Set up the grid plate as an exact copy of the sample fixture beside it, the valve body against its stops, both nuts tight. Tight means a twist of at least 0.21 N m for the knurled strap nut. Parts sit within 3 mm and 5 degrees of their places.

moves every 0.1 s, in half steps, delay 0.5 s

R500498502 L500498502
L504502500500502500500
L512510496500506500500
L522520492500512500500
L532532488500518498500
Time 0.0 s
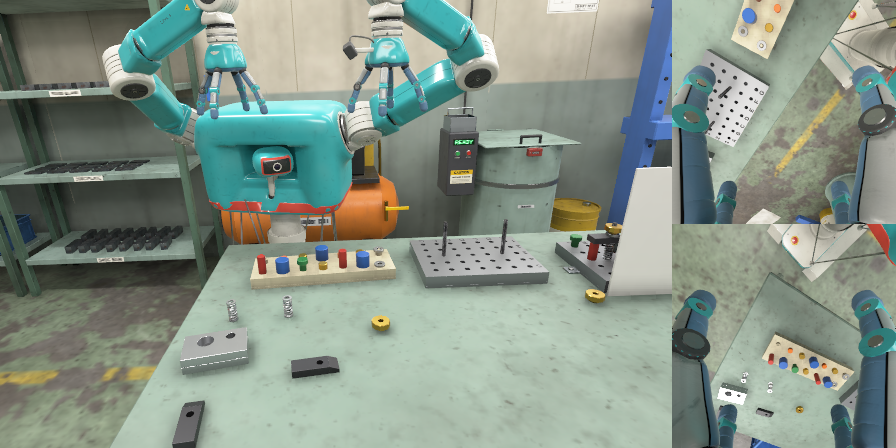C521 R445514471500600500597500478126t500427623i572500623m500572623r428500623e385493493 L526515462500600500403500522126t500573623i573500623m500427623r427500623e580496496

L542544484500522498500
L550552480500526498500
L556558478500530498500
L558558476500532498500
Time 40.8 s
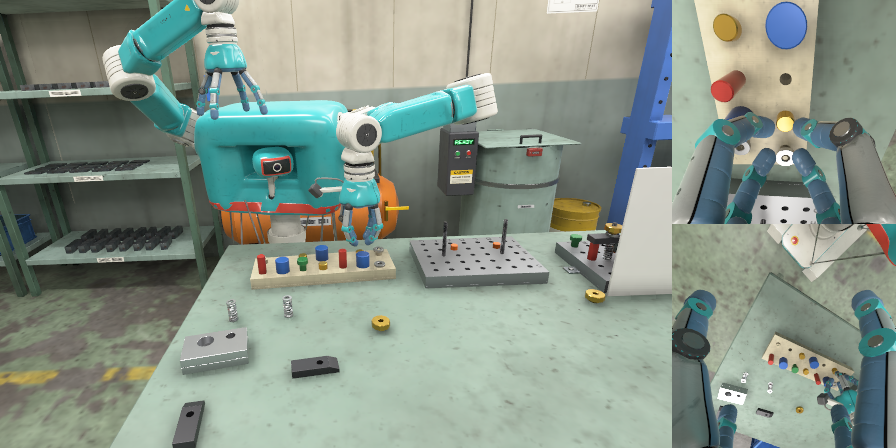C521 R445514471500600500597500478126t500427623i572500623m500572623r428500623e385494493 L510580442500600500424501565024t500519623i519500623m500481623r481500623e573515477

L500504502
L498510502
L498512502
L498510500
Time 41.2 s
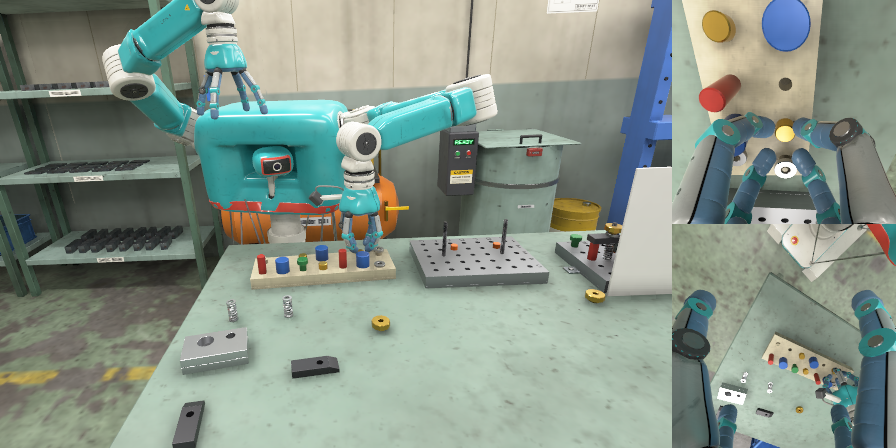C521 R445514471500600500597500478126t500427623i572500623m500572623r428500623e385493493 L510582443500600500424501565024t500519623i519500623m500481623r481500623e573515476

L500506500
hold
L500496502
hold
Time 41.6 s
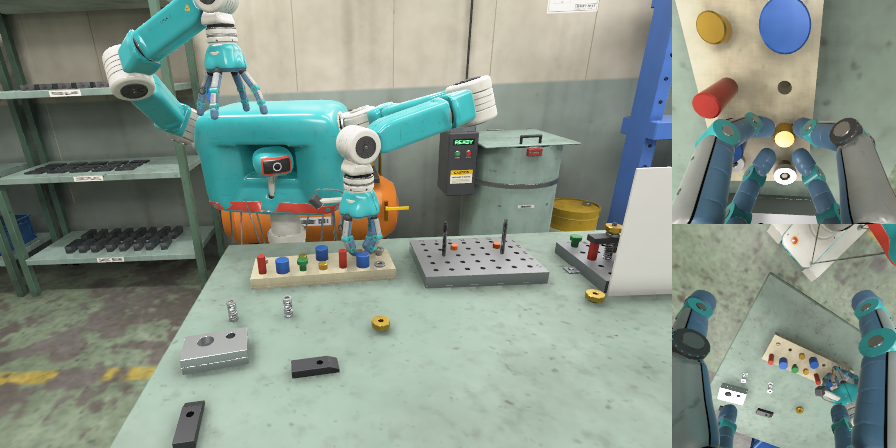C521 R445514471500600500597500478126t500427623i572500623m500572623r428500623e385493493 L510584443500600500424501565024t500519623i519500623m500481623r481500623e573516476

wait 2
Lt500495500i495500500m500504500r504500500
hold
Lt500494500i495500500m500505500r505500500
Lt500494500i494500500m500505500r505500500
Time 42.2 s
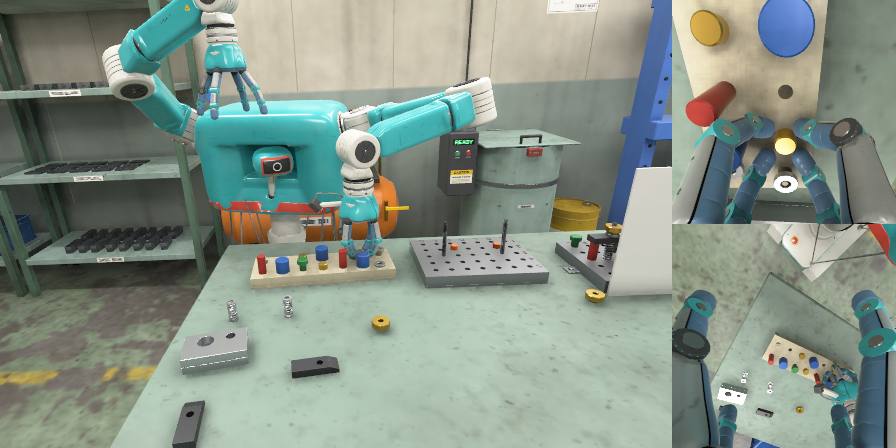C521 R445514471500600500597500478126t500427623i572500623m500572623r428500623e385493493 L510585442500600500424501565024t500519623i519500623m500481623r481500623e573516475

Lt500499500i494500500m500505500r503500500
Li496500500m500500499r500500499
Lt500492496i491500495m500509495r510500495
Lt500486492i484500489m500517490r518500490
Li484500490
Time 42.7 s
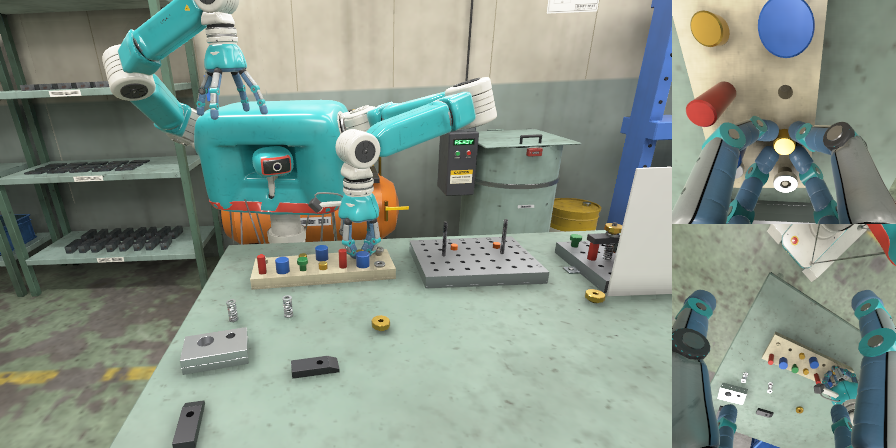C521 R445514471500600500597500478126t500427623i572500623m500572623r428500623e385493493 L510585442500600500424501565015t500514624i514500624m500485623r485500623e573516475

Lt500488494
hold
hold
L500490500
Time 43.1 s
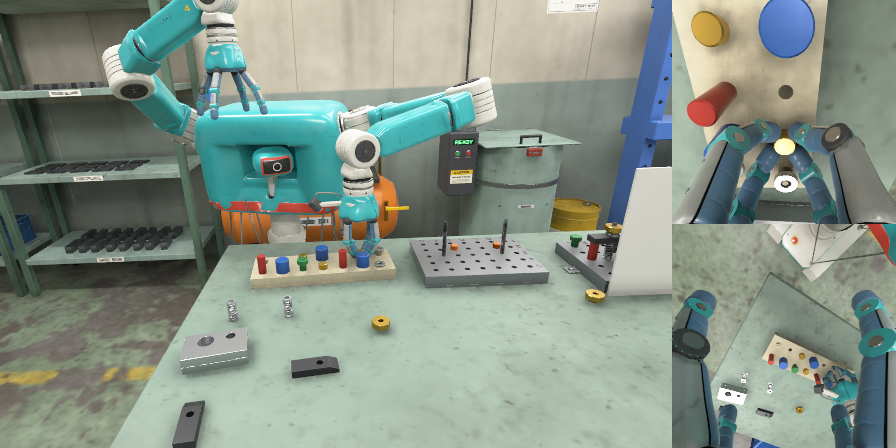C521 R445514471500600500597500478126t500427623i572500623m500572623r428500623e385493493 L510585442500600500424500565012t500512623i512500623m500486623r486500623e573516475

L500482500
L500476500
L500474500500498500500
L502470500
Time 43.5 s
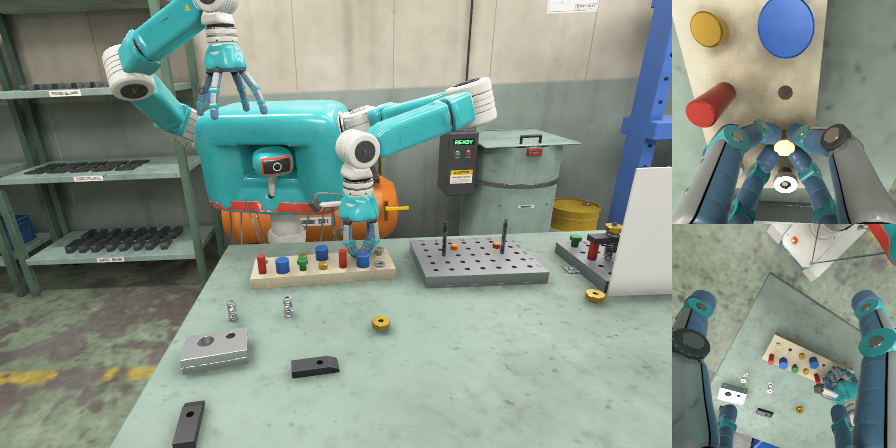C521 R445514471500600500597500478126t500427623i572500623m500572623r428500623e385493493 L510585442500600500424500565012t500512623i512500623m500486623r486500623e573516475

L502466502
L500468504
L500472502
L500482500
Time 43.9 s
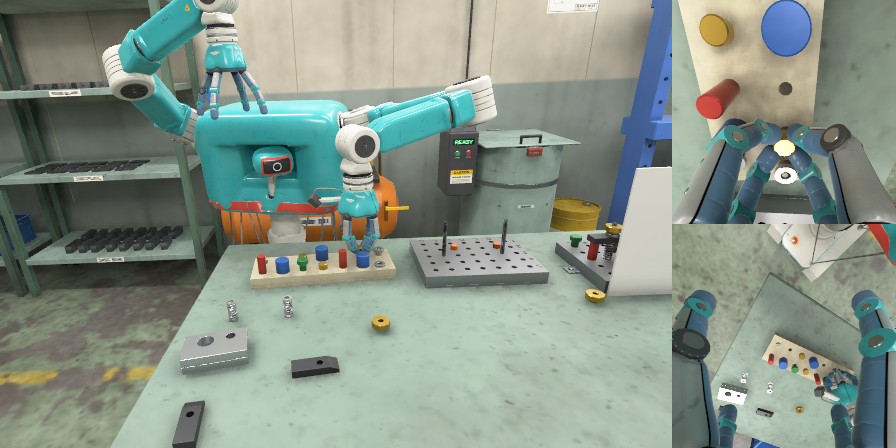C521 R445514471500600500597500478126t500427623i572500623m500572623r428500623e385493493 L510581442500600500423500564012t500512623i512500623m500486623r486500623e573515476

hold
Li486500492m499516491
Lm499516491
L502496502m499516491
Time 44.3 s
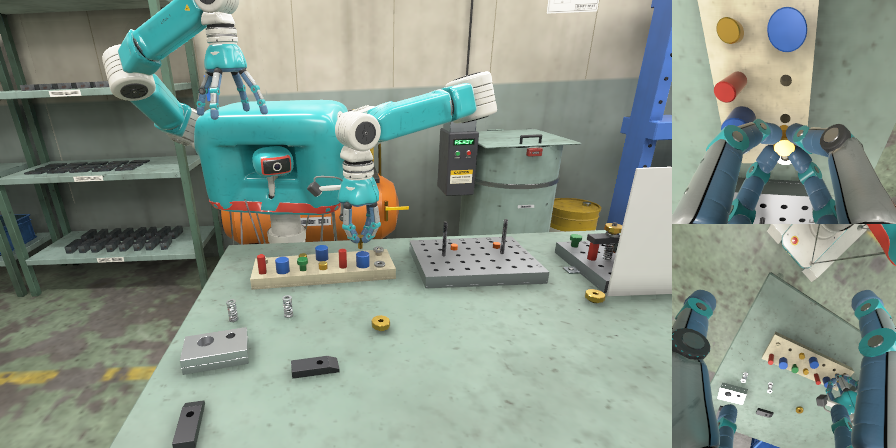C521 R445514471500600500597500478126t500427623i572500623m500572623r428500623e385493493 L510576442500600500423500564012t500512623i512500623m500486623r486500623e573513477

L508488502m498516491
L516478502m498516491
L528466500m498516491
L540458498i486499492m498516491r517499491
L556456498500502500500i486499492m498516492r517499491
L570458496i486499492m498516492r517499491
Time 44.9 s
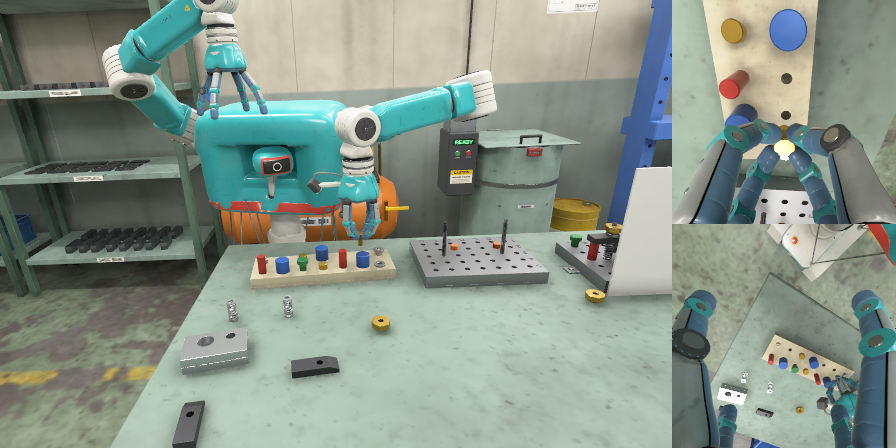C521 R445514471500600500597500478126t500427623i572500623m500572623r428500623e385493493 L510575442500600500423500564012t500512623i512500623m500486623r486500623e573513477

L580472496500502500500i486499492m498516491r517499491
L586490494502504498500i486499492m498517491r517499491
L594496492502504498500i486499492m498517491r517499491
L598494492500504498500i486499492m498517491r517499491
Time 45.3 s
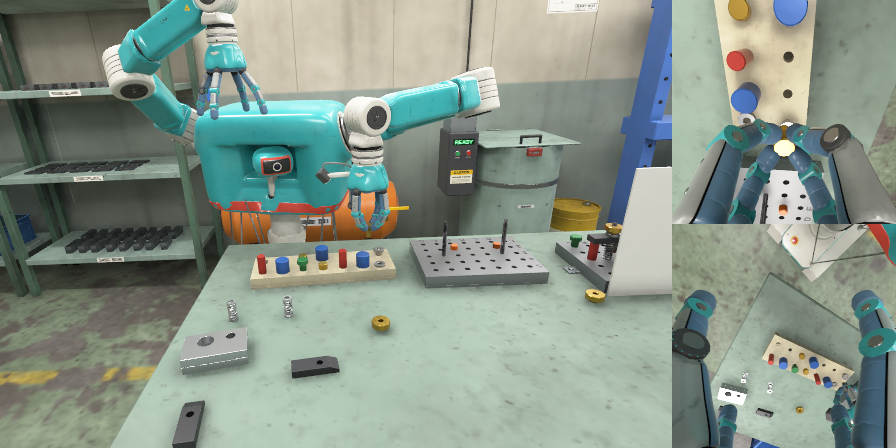C521 R445514471500600500597500478126t500427623i572500623m500572623r428500623e385493493 L517568442500600500423500564012t500512623i512500623m500486623r486500623e578511484

L596492494i486499492m498517491r517499491
L594492494500504498500t499489494i486499492m498517491r517499491
L594494494t499489494i486499492m498517491r517499491
L596496496500504498500t499488494i485499492m497518490r519499490
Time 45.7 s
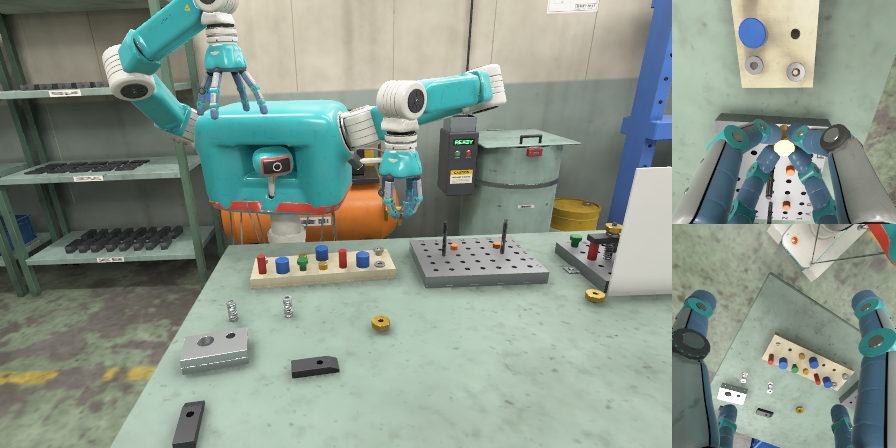C521 R445514471500600500597500478126t500427623i572500623m500572623r428500623e385493493 L538564440501600501425500566012t500512623i512500623m500486623r486500623e585511494

L582498498i485499491m497518490r519499489
L568502500500502498500t499488494i485499492m497518490r519499490
L546512500500502498500i484499491m497518490r519499489
L528522502t499488493i484499490m497519489r519499488
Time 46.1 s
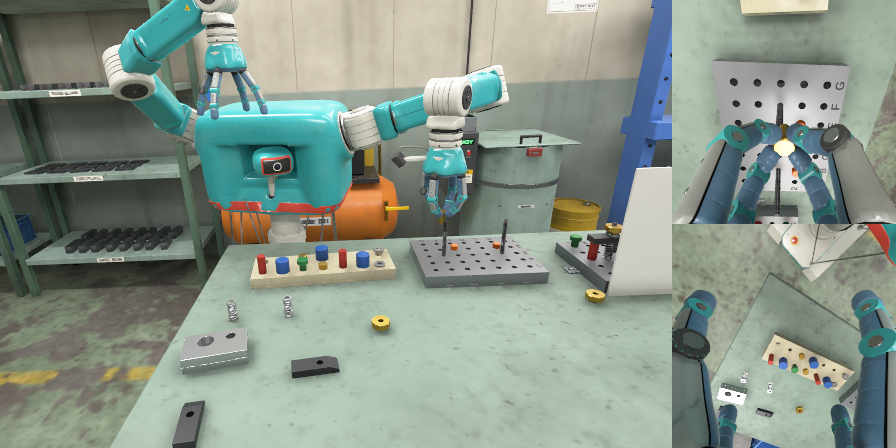C521 R445514471500600500597500478126t500427623i572500623m500572623r428500623e385493493 L559563439501600501427501568012t500512623i512500623m500486623r486500623e590511504

L512532502t499488493i484499490m497519489r520499488
L504538502t499487493i483499490m497520489r520499488
L500542500t499487493i483499490m497520488r521499488
L498544502t499487493i483499490m497520488r521499487
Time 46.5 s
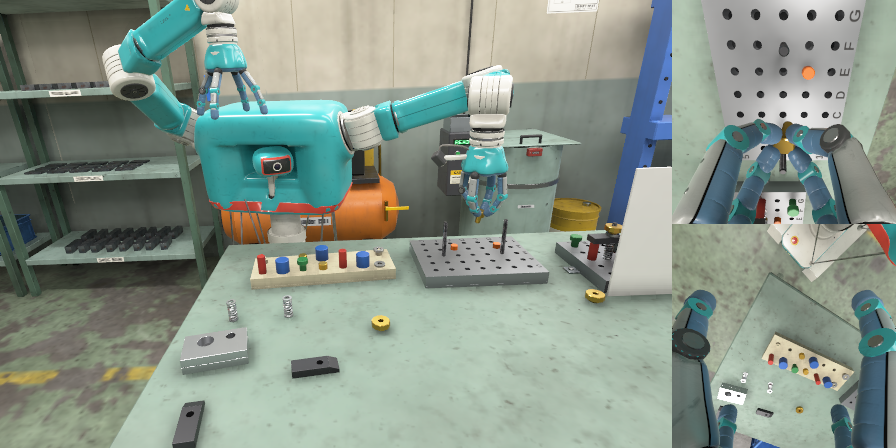C521 R445514471500600500597500478126t500427623i572500623m500572623r428500623e385493493 L573564438502600501428501570012t500512623i512500623m500486623r486500623e591511508

L498534502t499487492i482499489m497521487r522499486
L500522500t499487492i482499489m497521487r522499486
L500510500t499486492i482498489m497521487r522499486
Lt499486492i481498488m497522486r523498485
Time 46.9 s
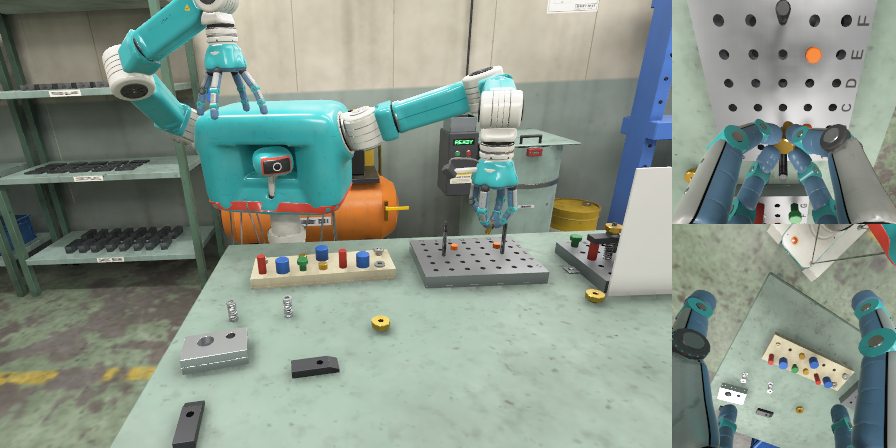C521 R445514471500600500597500478126t500427623i572500623m500572623r428500623e385493493 L575572438502600501429501570011t500511623i511500623m500486623r486500623e591512508

Lt499486492i481498488m497522486r523498485
Lt499486492i481498488m497523486r524498485
Lt499486492i480498488m497523486r524498485
L502498502t499486492i480498488m497523486r524498485
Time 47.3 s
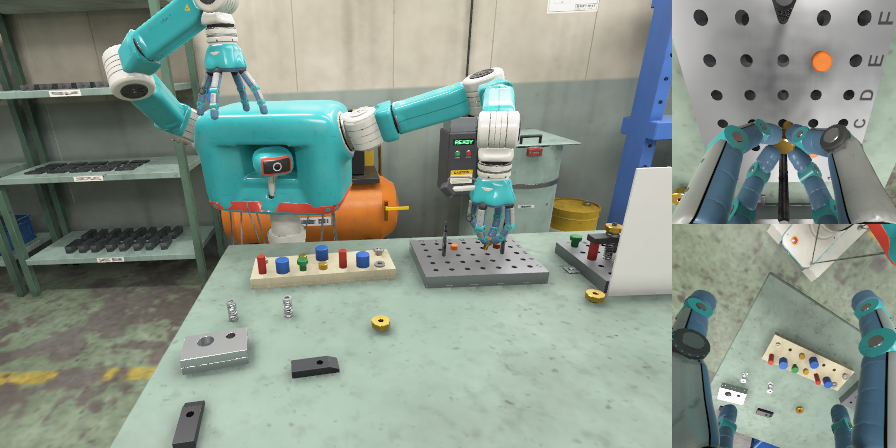C521 R445514471500600500597500478126t500427623i572500623m500572623r428500623e385493493 L575580438502600501429501570011t500511623i511500623m500486623r486500623e591513507

L502500500t499486492i481498488m497523486r524498485
L502502500t499486492i481498488m497523486r524498484
L502502502t499486492i481498488m497523486r524498484
L502500502t499486492i481498488m497523486r524498484
L500500502t499486492i481498488m496522486r524498484
Lt499486492i481498488m496523486r524498484
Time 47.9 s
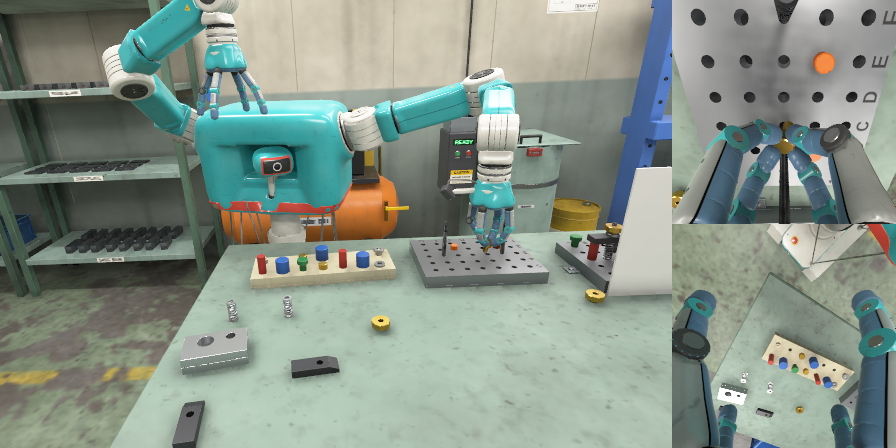C521 R445514471500600500597500478126t500427623i572500623m500572623r428500623e385493493 L575580438502600501429501570011t500511623i511500623m500487623r486500623e591513507

Lt499486492i481498488m496522486r524498484
Lt499486492i481498488m496522486r524498484
L500502502t499486492i481498488m496522486r524498484
Lt499486492i481498488m496522486r524498484
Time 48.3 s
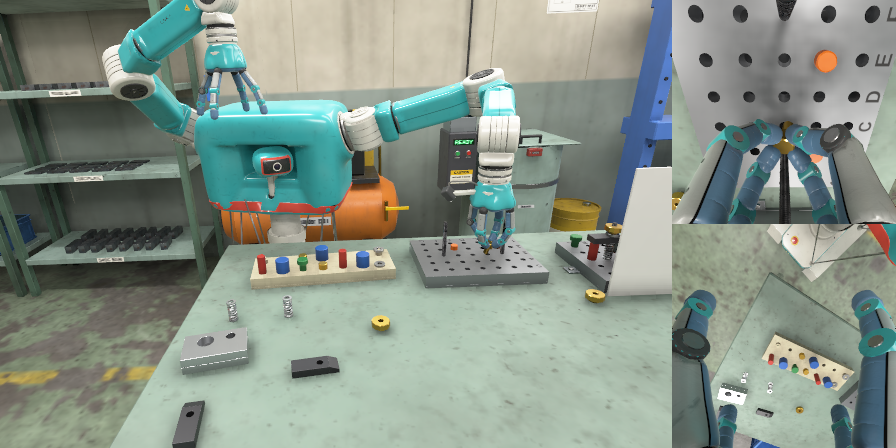C521 R445514471500600500597500478126t500427623i572500623m500572623r428500623e385493493 L575581438502600501429501570011t500511623i511500623m500487623r486500623e591513507

L500504502t499486492i481498488m496522486r524498485
L500506502t499486492i481498488m496522486r523498485
Lt499486492i481498488m496522486r523498485
L500508504t499486492i481498488m496522486r523498485
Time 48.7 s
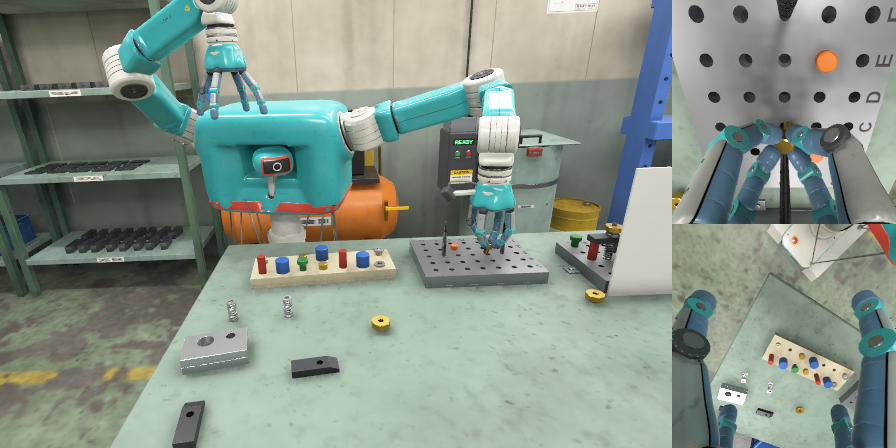C521 R445514471500600500597500478126t500427623i572500623m500572623r428500623e385493493 L575581438502600501429501570011t500511623i511500623m500486623r486500623e591513507

Lt499486492i481498488m496522486r523498485
Lt499487492i481498488m496522486r523498485
Lt499487492i481498488m496522486r523498485
Lt499487493i481498489m496522487r523498485
L500506502t499487493i481498489m496522487r523498485
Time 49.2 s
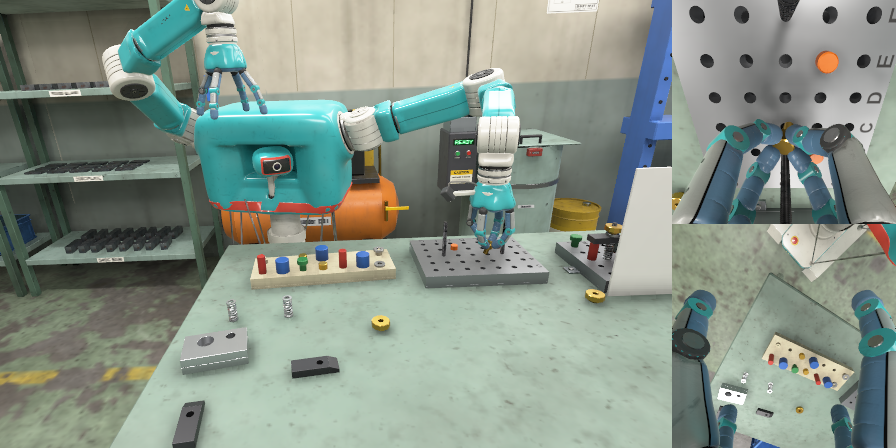C521 R445514471500600500597500478126t500427623i572500623m500572623r428500623e385493493 L575581438502600500429502570011t500511623i511500623m500486622r486500623e591513507

L500500502t499487493i481498489m496522487r523498485
L500494502t499487493i481498489m496522487r523498485
L500492502498500500500t499487493i481497488m496523486r523498485
L500490502494500498500t499487493i481497488m496523486r524498485
L500490504490500494500t499487493i481497488m496523486r524498485
